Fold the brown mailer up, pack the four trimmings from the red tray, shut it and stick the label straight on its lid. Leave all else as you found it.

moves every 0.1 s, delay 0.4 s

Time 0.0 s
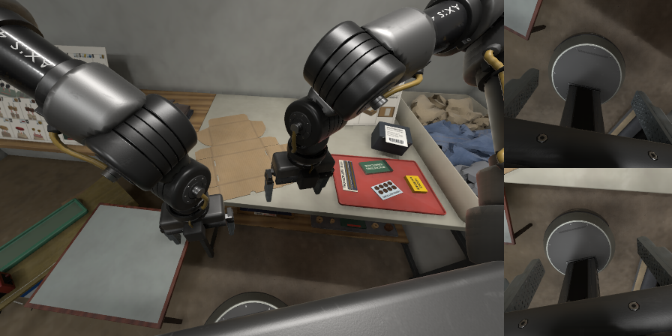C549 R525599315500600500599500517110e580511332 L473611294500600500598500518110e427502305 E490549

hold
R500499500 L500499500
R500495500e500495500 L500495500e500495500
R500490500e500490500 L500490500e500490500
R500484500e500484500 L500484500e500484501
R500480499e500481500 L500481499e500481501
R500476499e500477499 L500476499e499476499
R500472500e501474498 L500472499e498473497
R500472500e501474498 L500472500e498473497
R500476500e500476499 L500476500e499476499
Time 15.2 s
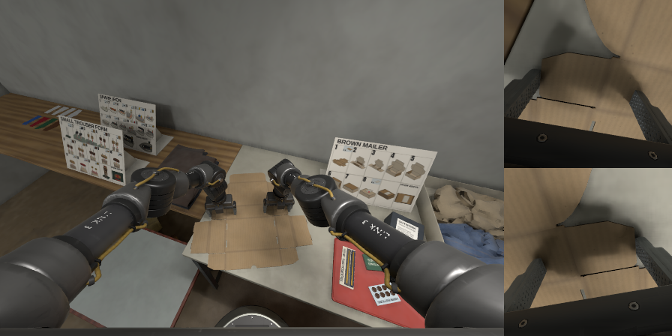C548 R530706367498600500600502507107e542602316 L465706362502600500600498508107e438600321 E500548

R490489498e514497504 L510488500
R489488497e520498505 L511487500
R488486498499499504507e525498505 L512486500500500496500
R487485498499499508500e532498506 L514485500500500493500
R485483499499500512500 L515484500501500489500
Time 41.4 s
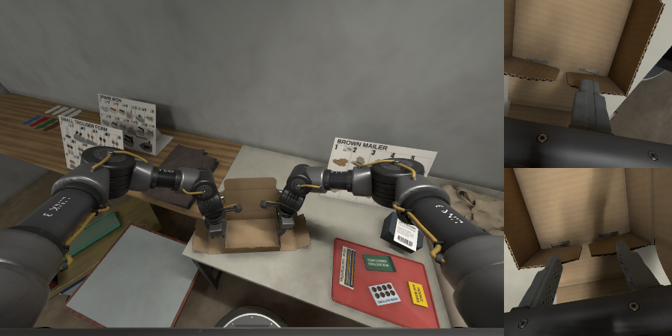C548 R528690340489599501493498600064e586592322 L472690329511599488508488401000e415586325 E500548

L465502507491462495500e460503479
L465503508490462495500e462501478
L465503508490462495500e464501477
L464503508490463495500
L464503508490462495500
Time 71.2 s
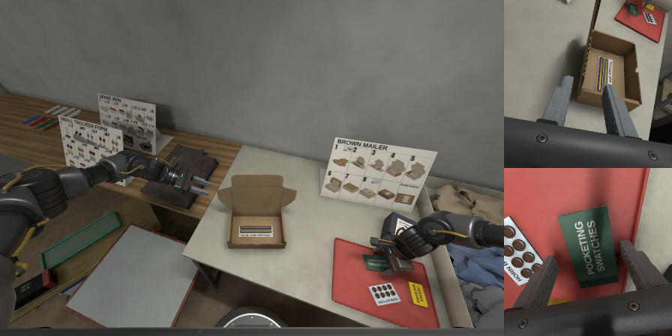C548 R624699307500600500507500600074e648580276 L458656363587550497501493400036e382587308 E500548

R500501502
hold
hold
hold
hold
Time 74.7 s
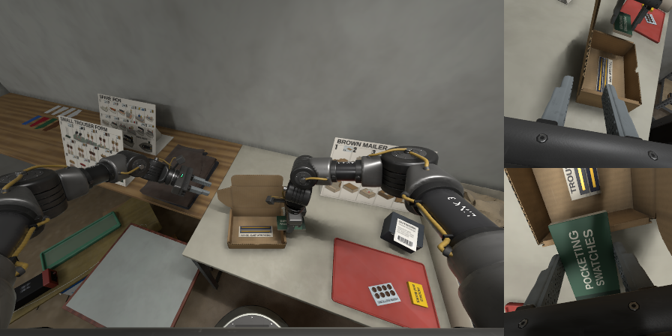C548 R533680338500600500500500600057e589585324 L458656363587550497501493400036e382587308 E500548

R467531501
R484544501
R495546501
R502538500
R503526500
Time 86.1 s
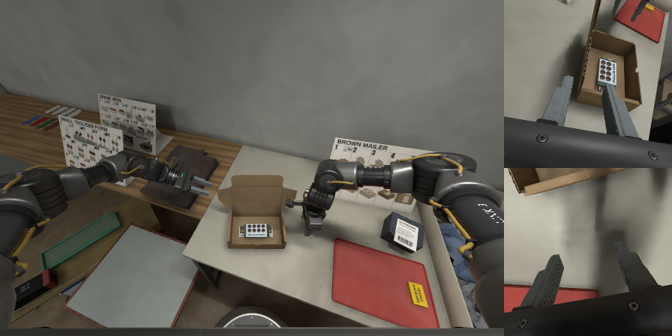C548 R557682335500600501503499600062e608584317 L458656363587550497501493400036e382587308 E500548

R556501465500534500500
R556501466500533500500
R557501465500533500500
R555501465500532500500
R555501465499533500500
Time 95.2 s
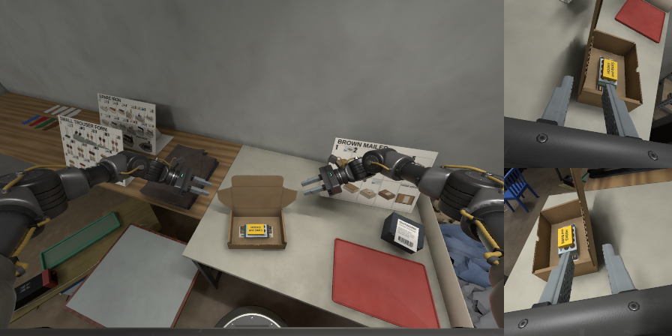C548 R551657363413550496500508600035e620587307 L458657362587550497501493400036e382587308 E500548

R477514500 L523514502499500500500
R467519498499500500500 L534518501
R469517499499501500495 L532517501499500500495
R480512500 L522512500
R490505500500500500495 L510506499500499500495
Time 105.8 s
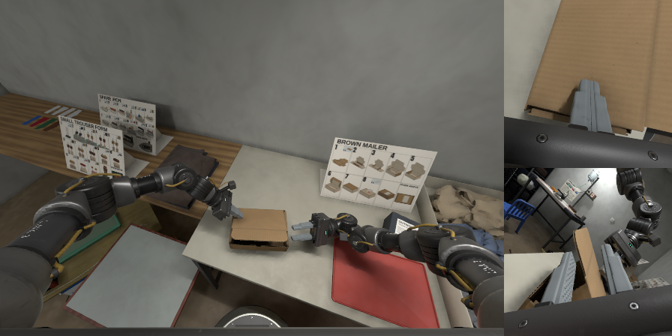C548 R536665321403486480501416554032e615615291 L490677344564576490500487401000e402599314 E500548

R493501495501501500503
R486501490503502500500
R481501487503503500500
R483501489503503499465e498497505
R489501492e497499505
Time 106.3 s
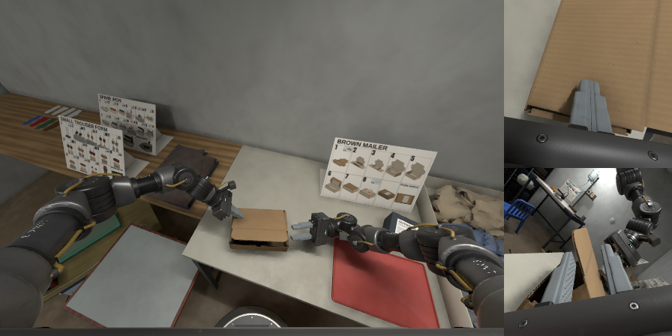C548 R535665322403487480501416554032e615615291 L490677344564576490500487401000e402599314 E500548

R495500497501501500500
hold
hold
hold
hold
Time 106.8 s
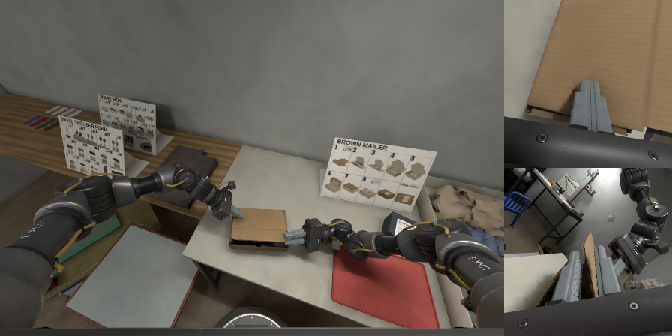C548 R528665317402488483502413550009e614614293 L490677344565576490500487401000e402599314 E500548

hold
R500500500502500500500
R500504498513500499500 L499502499500502500500
R500509497525500499500 L499503498500504500500
R500513496534500498500 L499503498500504500500
R500515498539500498500
R500515500541500498500
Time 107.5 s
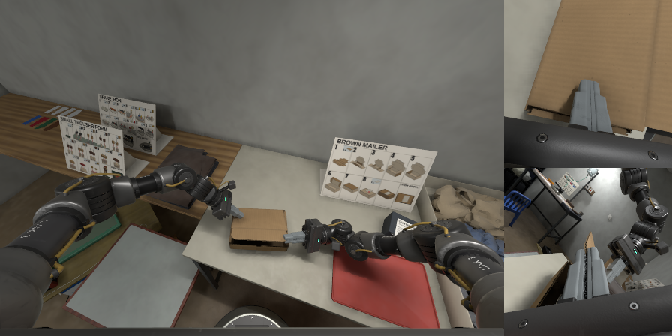C548 R528665317402488483503413548002e614614293 L490677344565576490500487401000e402599314 E500548

R500515502541500498500e499489511
R500515504541501498500e504489507
R500514506542501498500e505490505 L500502499
R501514508542501498500e505492504
R501512510542501498500e505494502
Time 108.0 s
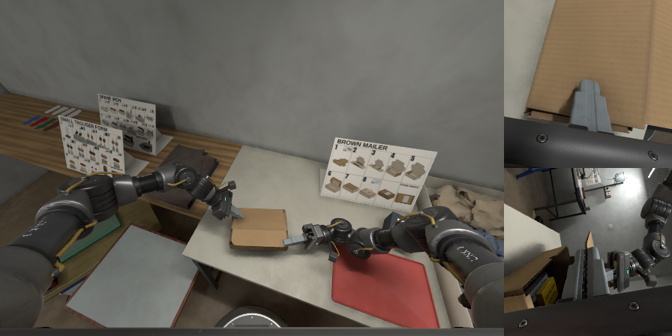C548 R528672315402502480500400490002e611611299 L490678344564576487496487401000e403599315 E500548

R501511511541501499500e506498498 L500503498
R501510512540500499500e507500495
R501509511537500499500e507503492 L500504498
R500508510533501499500e507505490 L500504497
R500507506523501500500e503506492 L500505497
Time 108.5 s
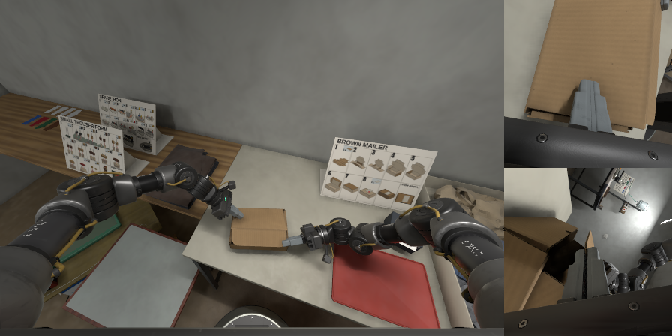C548 R528680318402518487497430428002e612606302 L490678344564576487496487401000e403599315 E500548

R500507503515500500500e500507494 L500506496
R500507500509500500500e497506496 L500507496
R500506499506500500500 L500506496
R499504499
L500503498
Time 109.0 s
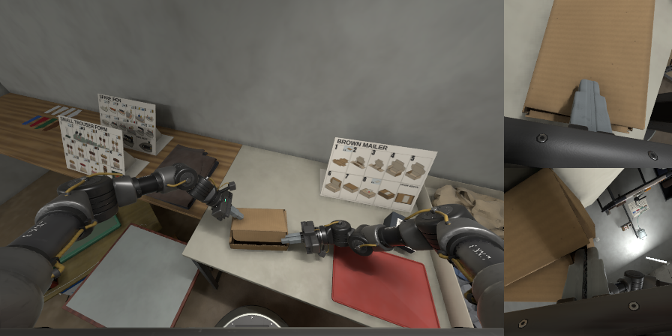C548 R528684323403524498496476403002e615607299 L490678343564575487496487401000e403599314 E500548

hold
R499499500501500500500
hold
R499499499 L499503498
R499499498
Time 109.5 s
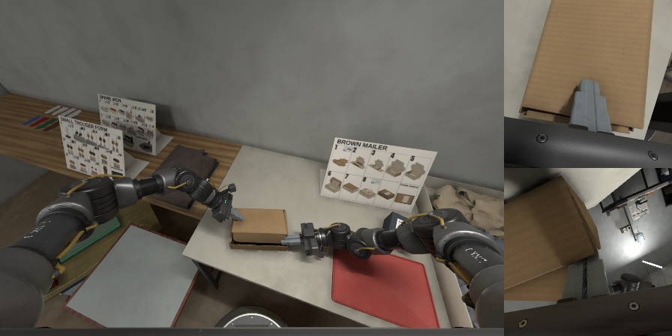C548 R528687323403524500496482402002e613610297 L490680343564575488496487401000e403600314 E500548

R499499497501500500514 L499504498
R499499497501500500507 L499505498
R501499497 L499506497
R505499498 L500504498
R517496498500500500504 L500506497500500501500
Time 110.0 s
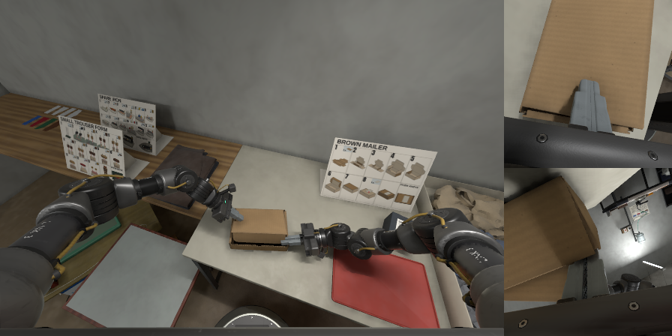C548 R528687322403524500496482402002e614610297 L490680343565575487496487401000e403600314 E500548

R533492499 L499508497
R545485498498506505518 L499509497
R549477496494517514500 L499509497
R551472493490526521500 L499509496
R554469493488530523500 L499509496
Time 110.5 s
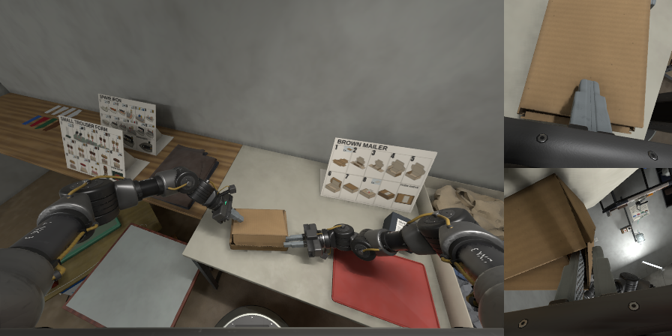C548 R533685321403524500495483402012e616608297 L490681342565575487496487401000e403601313 E500548

R556471493488531524500 L499509497
R555475493489531523500 L500509498
R554483493489532524500 L499509498
R550490494489532524500 L499509498
R548498492489532525500e484526440 L499508498
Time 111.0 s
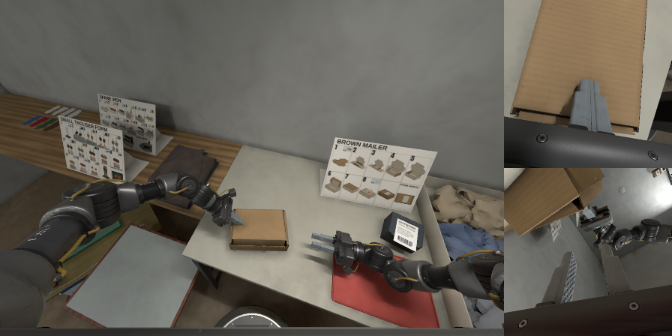C548 R558673319406501533469465412030e632610274 L489685341564576488496487401000e403603313 E500548

R547502492489531524500e481523440 L499507498e503500502
R548506490489532524500e478519440 L499505498
R550508489488532524500e477514444
R550510488488533524500e478510451
R550510489488532523500e483506461
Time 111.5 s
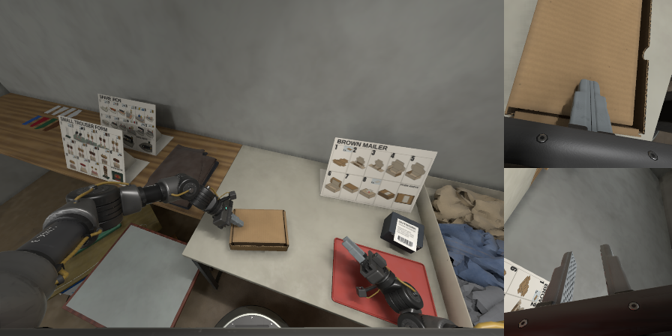C548 R583667316440480577450434444030e633620243 L489688340564576488496487401000e404604312 E500548

R549511487488532524500
R549511486488532524500e486501468
R548512485489532524500e487500471
R548513485488532523500
R546516489489530522500
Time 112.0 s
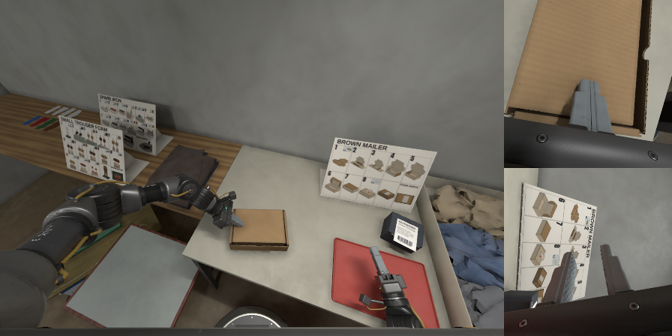C548 R608670311496485599463408485030e624626219 L490688341565575488496488401000e405604312 E500548

R543519497490525519500
R540525511493518514500
R536529526496510507500
R526525528
R513513517
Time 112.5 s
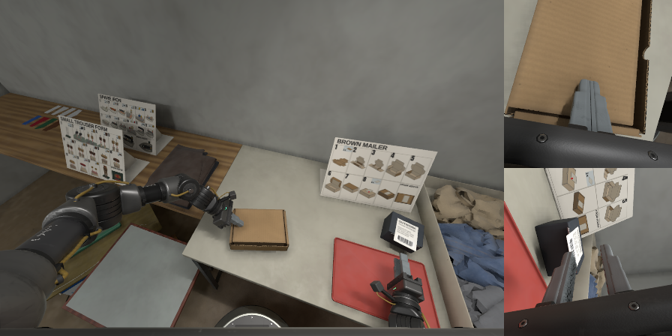C548 R631676305546512588501401513030e620625207 L490688341565575488496488401000e405604313 E500548

hold
R499500499
hold
R501500502
R508501512
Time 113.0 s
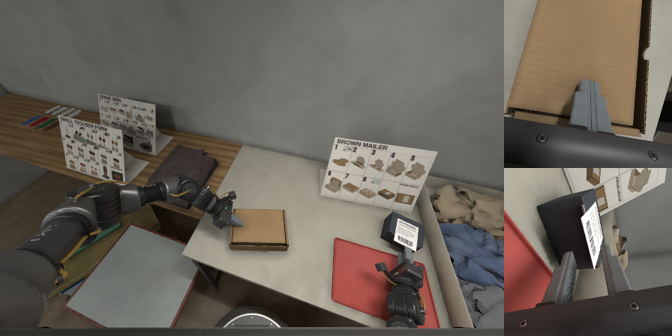C548 R644687314555520581511402517030e618630216 L489688340564575488496487401000e404604312 E500548

R514502522
R515502524
R511502517500500500470
R506500508
hold
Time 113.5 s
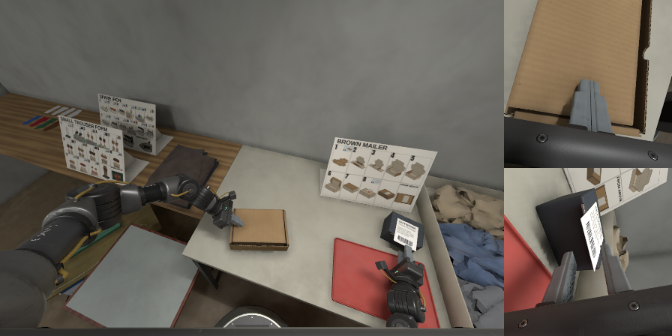C548 R646687317555521581512402517030e619630217 L490688341565575488496488401000e405604313 E500548

hold
hold
hold
hold
hold
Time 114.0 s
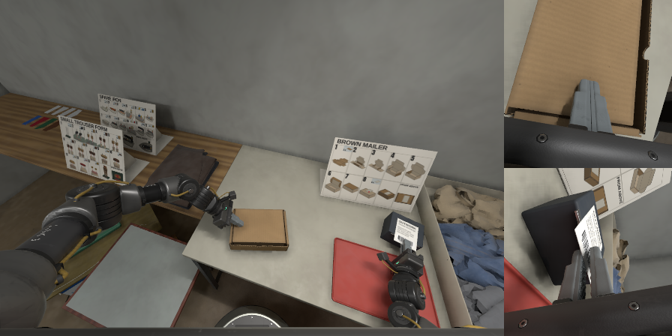C548 R650687322555520581511402517002e619631223 L489688340565575488496488401000e404604312 E500548

R498503498 L500503498
R493499491 L500492499
R487494482 L501480501
R480485472 L503477507503500503500
R480477470 L504484510506499506500
R478474472e507485476 L506492513508499508500
R473474477500499500500 L508495517508499508500
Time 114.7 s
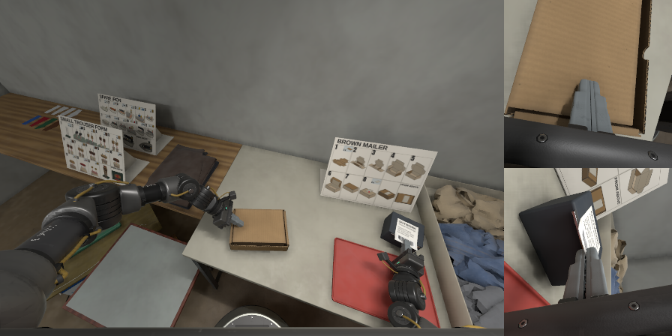C548 R649686322555519581511402516000e619630222 L489687340564576488496487401000e404603312 E500548

R458478489500494500500 L509496518508500508500
R441484500500489500500 L507496517508499508500
R430489510501486500500 L504497510506499505500
R427494515501485499500
R426496518501484499500 L499500500
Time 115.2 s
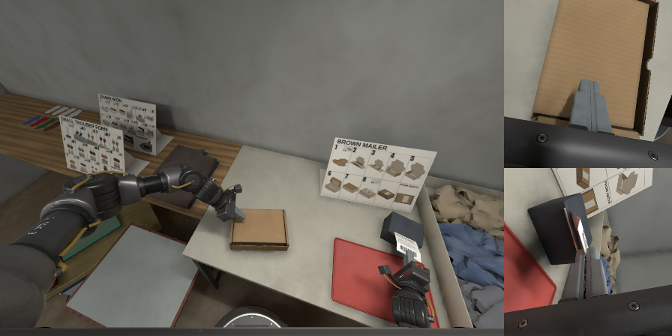C548 R639676309555521581512402517000e622624210 L492680346557582496498496400000e406598316 E500548

R427497518501484500500e484516511
R426497518500484500500e483516513
R426497518500484500500e481517514
R426497517500484500500e479516515
R426498516500485500500e477516517
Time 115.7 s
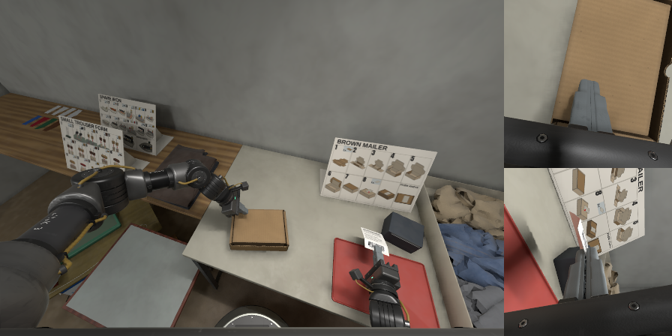C548 R606671312536521591507402519000e615629208 L494679350551586503499504400000e410596319 E500548

R428499516500487500500
R429500516500490501500
R431503515500494501500
R434504514
R435505513
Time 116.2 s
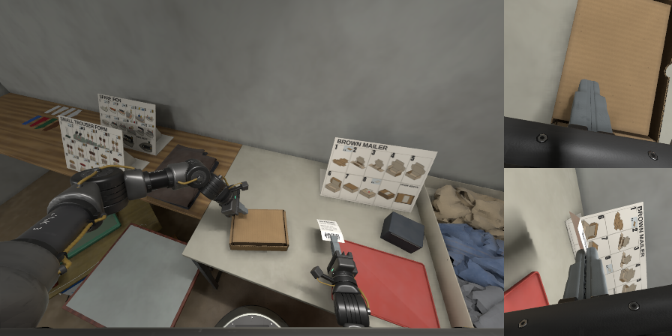C548 R569670321511521597502402521000e605637214 L494679350551586503499504400000e409596319 E500548

R435505512
R435505513
R440505512
R460502508
hold
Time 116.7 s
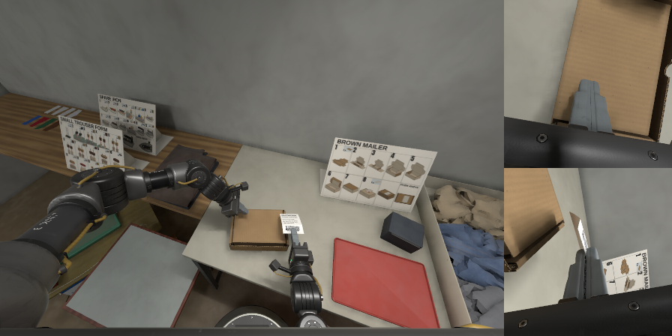C548 R535671328502521598501402521000e580646222 L494679350551586503499504400000e409596318 E500548

hold
R502500499500499500500
hold
R500500500
hold
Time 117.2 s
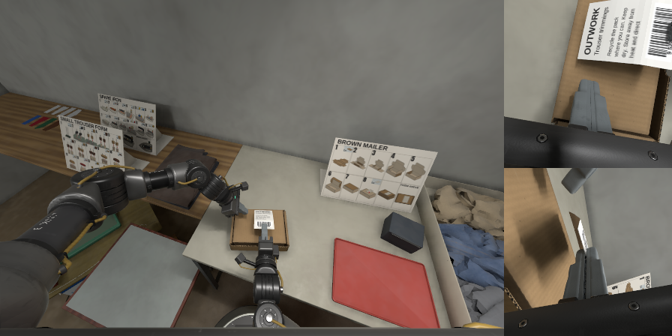C548 R512673332502521598501402521000e558648227 L494679350551586503499504400000e410596318 E500548

R501501499
L500499499
hold
hold
hold
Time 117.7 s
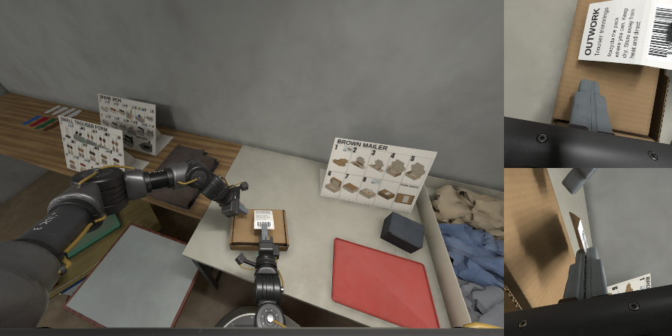C548 R512673332501521598500402521000e559648227 L494679350551586503499504400000e410596318 E500548

R500510499
R500520498e498501504 L502500500
R500524497 L515501500
R500521496 L529501500
R500518495 L539501499
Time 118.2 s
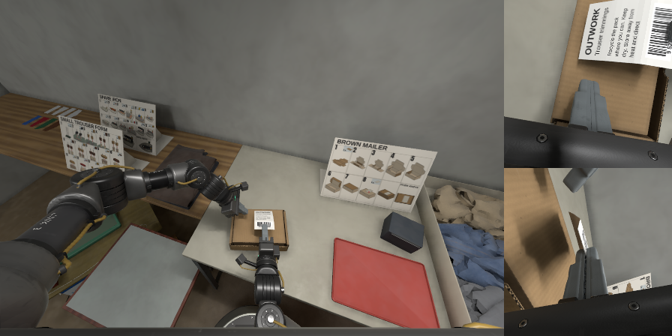C548 R512673332501521598500402521000e559648227 L494679350551586503499504400000e409596318 E500548

R501514495 L538503499500500501500
R500510496 L530513499
R500507497 L521522499
R499504498 L510520499
R499502499 L503513500
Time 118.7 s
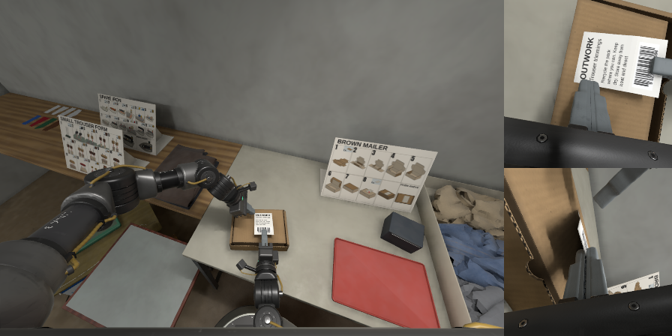C548 R512683331501520598500402520000e558648228 L503679350551586503499504400000e417597320 E500548

L500506501
L500505500
L500504499
R500499500500500500514 L499505499
R500498500500500500509 L500504500
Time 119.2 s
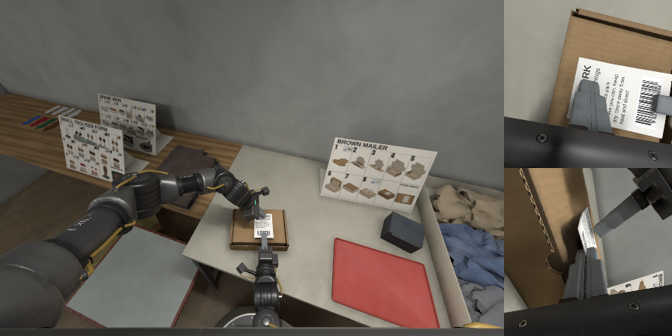C548 R512686329501521598500402521000e557648227 L513687349550587503499504400000e429602319 E500548

R500497500
R500498500
R501499498 L500503500
R501499489 L500498500
R500498478 L500493497
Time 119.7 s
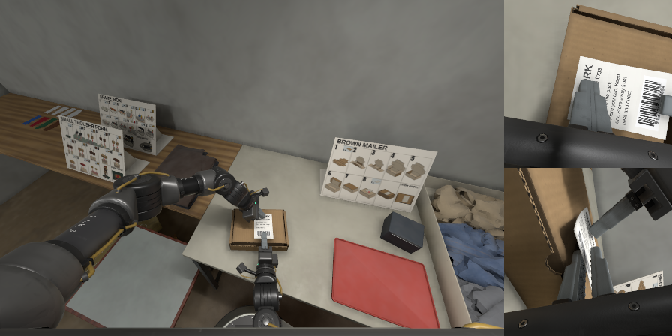C548 R512686330501520598500402520009e557648228 L513688350550586503499504400000e429602319 E500548

R499497466 L500493482e488498500
R499499461500500500492 L499497467
R499507468 L499502471
R500515482 L499504487
R500517497 L500505499
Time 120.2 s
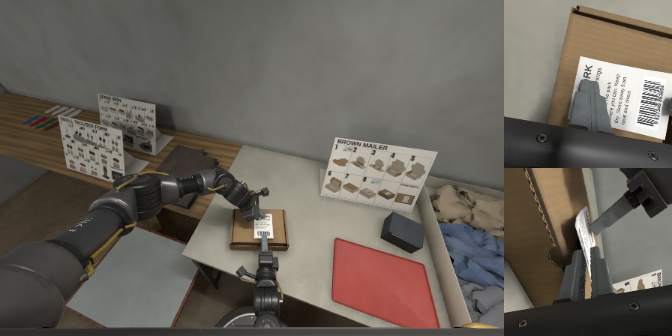C548 R512685325501521598500402521008e558648224 L513687349550587503499504400000e428602319 E500548

R501514505 L500506502
R500507505 L501505501
R500503501 L500504500
L500504499
L500503499
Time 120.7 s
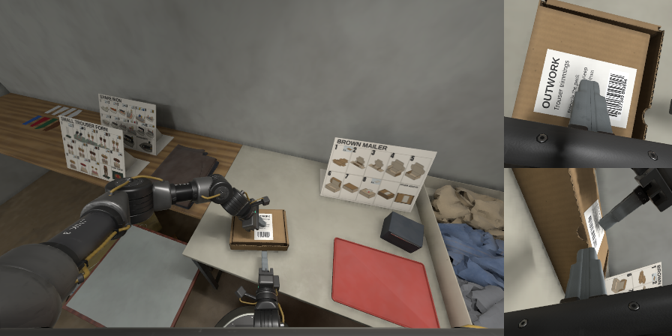C548 R512689313501521598501402521000e558646217 L512687340550587503499504400000e424604318 E500548

L500498499
L500493496
L500493481
L499497467
L499503472
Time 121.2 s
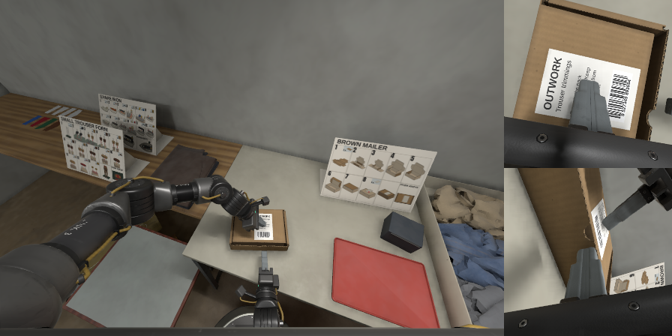C548 R512691314501521598501402521000e557646218 L512688341550586503499504400000e424604317 E500548

R500499501 L500504488
R500500506 L501505499
R500500511 L501505501
R500500512 L500505500
R500500510 L499504499
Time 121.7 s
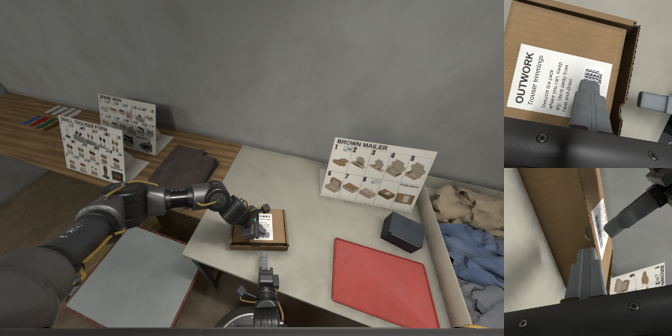C548 R512691314501521598500402521000e557646218 L512687331550587503499504400000e420606315 E500548

R500500509 L499504499
R500500508
R500500510
R500500509
R500500507
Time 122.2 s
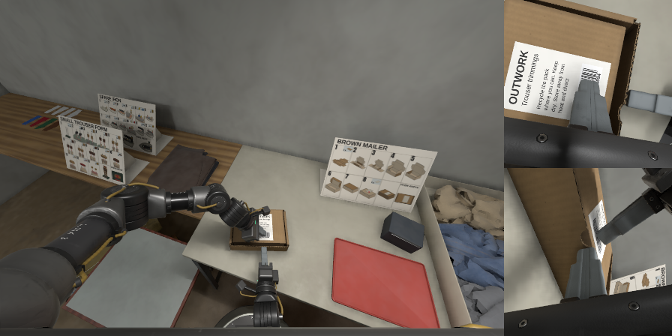C548 R512691318501521598500402521000e556647220 L512688331550586503499504400000e420608314 E500548

hold
R500501503
hold
hold
R506493485500500500540 L497484499499500500540
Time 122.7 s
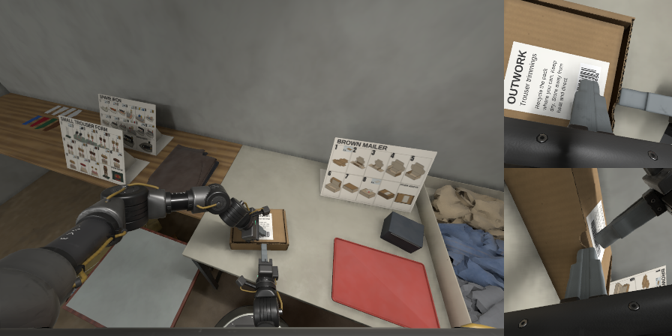C548 R512691321501521598501402521000e556647222 L512689331550586503499504400000e420608315 E500548

R515485470 L492465500e487479511
R528475469 L478460504500500500500
R540468482e548495480 L462471502
R548467493e553494489 L452481503
R552470499e555491493 L448484505
R554477505e553489497 L448485506
